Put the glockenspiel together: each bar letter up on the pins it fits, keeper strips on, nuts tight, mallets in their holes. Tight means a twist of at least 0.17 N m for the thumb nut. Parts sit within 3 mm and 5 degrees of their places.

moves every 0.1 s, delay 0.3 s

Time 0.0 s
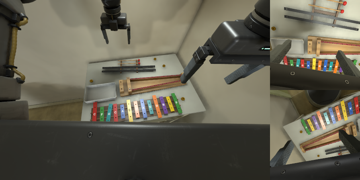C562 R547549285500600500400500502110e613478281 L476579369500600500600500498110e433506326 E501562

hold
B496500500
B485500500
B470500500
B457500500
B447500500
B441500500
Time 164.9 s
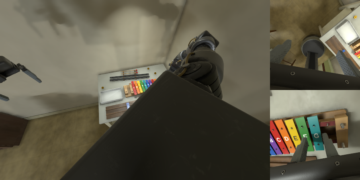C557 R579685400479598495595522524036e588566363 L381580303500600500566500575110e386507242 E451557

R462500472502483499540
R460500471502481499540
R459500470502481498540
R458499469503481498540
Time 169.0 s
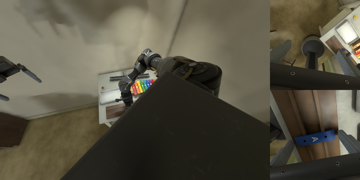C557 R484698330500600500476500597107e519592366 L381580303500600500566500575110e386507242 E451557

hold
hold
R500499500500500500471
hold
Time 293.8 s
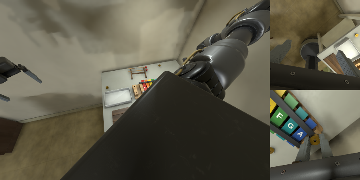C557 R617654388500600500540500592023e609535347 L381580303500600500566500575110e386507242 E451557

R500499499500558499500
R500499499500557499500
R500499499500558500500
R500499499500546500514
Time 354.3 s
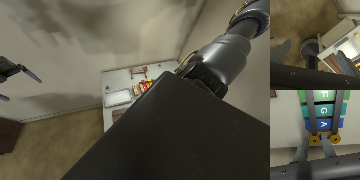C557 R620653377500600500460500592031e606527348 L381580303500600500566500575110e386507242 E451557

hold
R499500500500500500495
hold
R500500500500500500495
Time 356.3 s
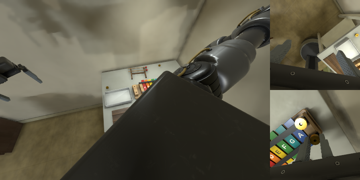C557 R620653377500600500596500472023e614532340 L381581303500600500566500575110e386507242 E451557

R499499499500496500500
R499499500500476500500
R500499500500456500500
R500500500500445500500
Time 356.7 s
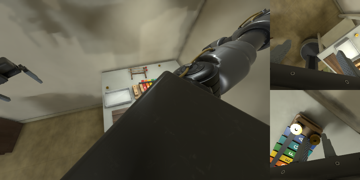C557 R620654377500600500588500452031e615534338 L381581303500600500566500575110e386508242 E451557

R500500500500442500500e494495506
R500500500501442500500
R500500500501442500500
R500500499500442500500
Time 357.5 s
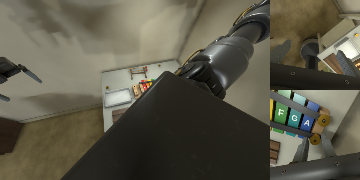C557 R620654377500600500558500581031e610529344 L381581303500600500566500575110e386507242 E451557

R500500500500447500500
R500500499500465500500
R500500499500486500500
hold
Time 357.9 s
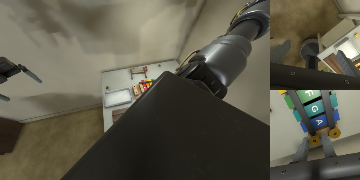C557 R620654377500600500480500598031e607528347 L381580303500600500566500575110e386507242 E451557

hold
R500500500500501500495
hold
R499500500500500500495
R500500500500500500495
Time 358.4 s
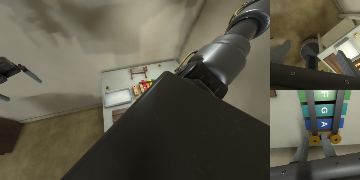C557 R620654377500600500460500592031e606528348 L381580303500600500566500575110e386507242 E451557

hold
hold
R500500500500500500495
hold
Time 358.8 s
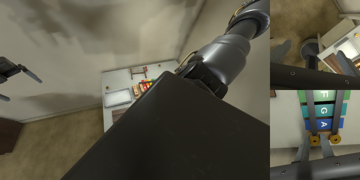C557 R620654377500600500460500592026e606528348 L381580303500600500566500575110e386507242 E451557

R500500500500504500495
R500499500500523500500
R499499500500544500500
R499499500500556500504e508503492
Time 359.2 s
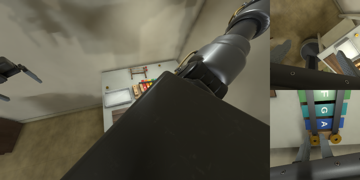C557 R620654377500600500461500592023e606528348 L381580303500600500566500575110e386507242 E451557

R500499500500557500500e509504491
R500499500500558500500e508504492
R500499500500557500500e507503493
R500499500500558500500e507504492
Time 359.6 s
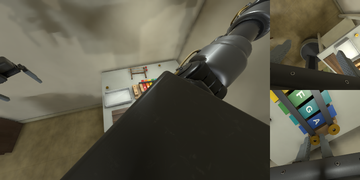C557 R620654376500600500521500598023e608528346 L381580303500600500566500575110e386507242 E451557

R499499500500558500500e507504492
R499499500500558500500e507505492
R500499500500558500500e507505492
R500499500500557500500e507505492
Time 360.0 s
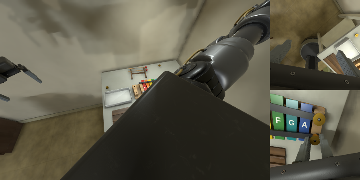C557 R620653376500600500586500551023e611530343 L381580303500600500566500575110e386507242 E451557

R500499500500554500515e507505492
R500499500500536500508
hold
hold
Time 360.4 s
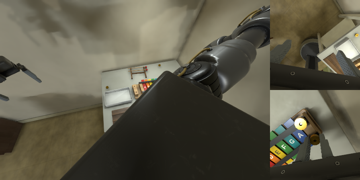C557 R620653377500600500596500472023e614532340 L381580303500600500566500575110e386507242 E451557

R499500499500496500500
R499500499500477500500
R500500500500456500500
R500499500500444500500
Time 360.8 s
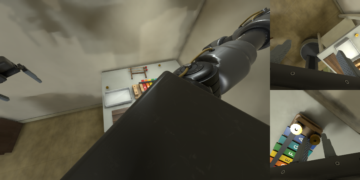C557 R620653377500600500588500452031e615533338 L381580303500600500566500575110e386507242 E451557

R500500500500442500500
R499500500500442500500e495496506
R500500500500443500500
R500500500501443500500
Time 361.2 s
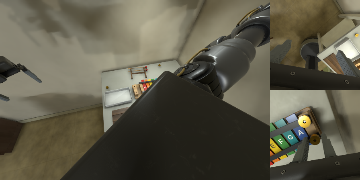C557 R620653377500600500600500501031e613531341 L381580303500600500566500575110e386507242 E451557

R501500499500442500500
R500500499500442500500
R500500499500442500500
R499500500500442500500e495498505
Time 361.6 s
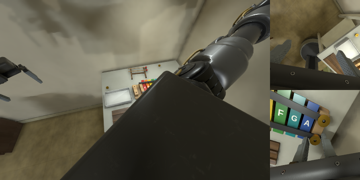C557 R620654376500600500559500581031e610530344 L381581303500600500566500575110e386507242 E451557

R500499499500447500500
R500499500500465501500
R501500499499486500500
hold
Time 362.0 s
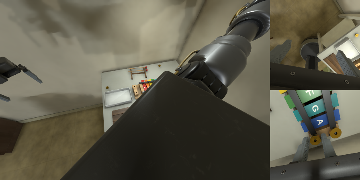C557 R620654376500600500481500598031e607528347 L381581303500600500566500575110e386507242 E451557

R500500500500500500495
hold
R500499500500500500495
R500500499500500500495
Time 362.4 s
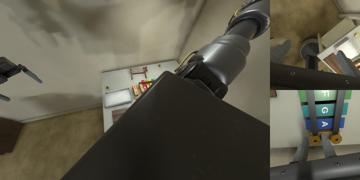C557 R620654376500600500460500592031e606528348 L381581303500600500566500575110e386507242 E451557

hold
R500500499500500500495
hold
R500500499500500500495
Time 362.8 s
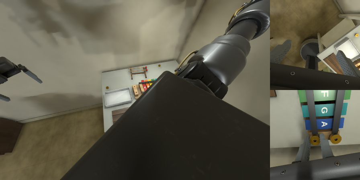C557 R620654377500600500460500592024e606528348 L381581303500600500566500575110e386507242 E451557

R500500499500504500500
R500500499500523500504
R500500500500544500500
R501500500500555500500
R501500500500557500500e508504492
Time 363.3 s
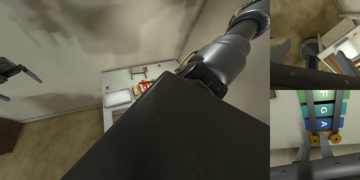C557 R620654376500600500465500594023e606528348 L381581303500600500566500575110e386507242 E451557

R501500500500557500500e509504491
R500500500500558500500e508504491
R500500500500558500500e507504493
R500500499500557500500e507505492
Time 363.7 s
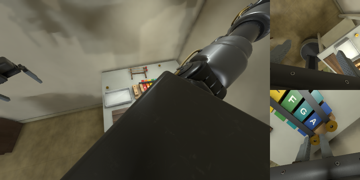C557 R620654377500600500540500592023e609529346 L381581303500600500566500575110e386507242 E451557

R500500499500558500500
R500499499500558500500
R500499499500559500500
R500499499500554500515
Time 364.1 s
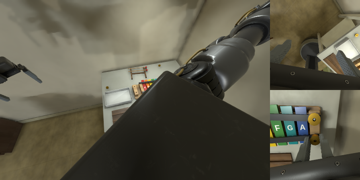C557 R620653377500600500594500533023e612530342 L381580303500600500566500575110e386507242 E451557

R500499499500535500508
hold
R500499500500502500500
hold
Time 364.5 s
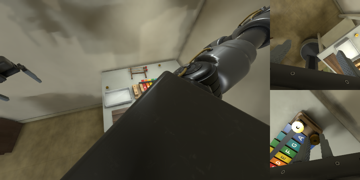C557 R620653376500600500590500457029e614532339 L381580303500600500566500575110e386507242 E451557

R500500500
R500500500500496500500
R500500500500477500500e499499501
R499499500500456500500e497497504
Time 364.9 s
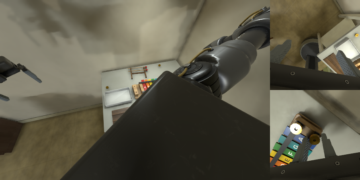C557 R620653376500600500588500452031e615532339 L381580303500600500566500575110e386507242 E451557

R499499500500445500500e495495506
R500500500500443500500
R500501500500442500500
R500500500500442500500
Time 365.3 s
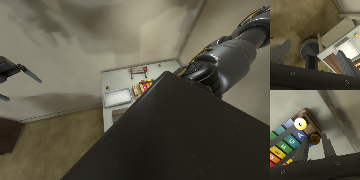C557 R620653377500600500598500481031e614532340 L381580303500600500566500575110e386507242 E451557

R500500500500442500500
R500500499500442500500e494497506
R499500500500442500500e495498505
R500499500500442500500
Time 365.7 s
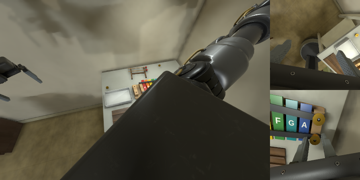C557 R620654377500600500574500567031e611530343 L381581303500600500566500575110e386507242 E451557

R500499500500443500500
R500500500500446500500
R499500500500465500500
R500500500500486500500
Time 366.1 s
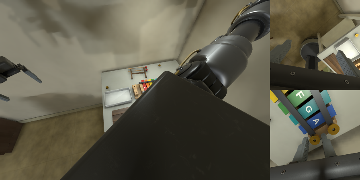C557 R620653377500600500501500600031e608528346 L381580303500600500566500575110e386507242 E451557

hold
hold
R500500499
hold
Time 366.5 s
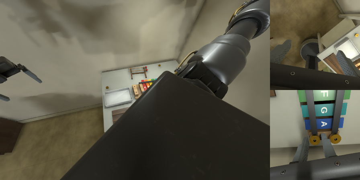C557 R620653377500600500460500592031e606527348 L381580303500600500566500575110e386507242 E451557

hold
R500500500500500500495
hold
R500500500500500500495
R500500500500500500495
R500500500500500500495
hold
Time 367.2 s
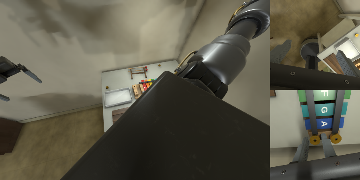C557 R620654377500600500460500592029e606528348 L381580303500600500566500575110e386507242 E451557

R500500500500500500495
hold
R499500500500512500495
R499500499500534500500
R499500499500551500504e508503492
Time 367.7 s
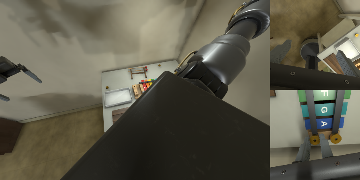C557 R620654377500600500460500592023e606528348 L381580303500600500566500575110e386507242 E451557

R499500500500557501500
R499500500500557501500
R499499500500558500500
R500499500500558500500
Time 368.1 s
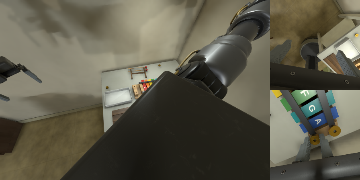C557 R620654376501600500511500599023e607528347 L381580303500600500566500575110e386507242 E451557

R500499500500558500500e509505491
R500499500500559500500
R500500501501558500500
R500500501501558500500
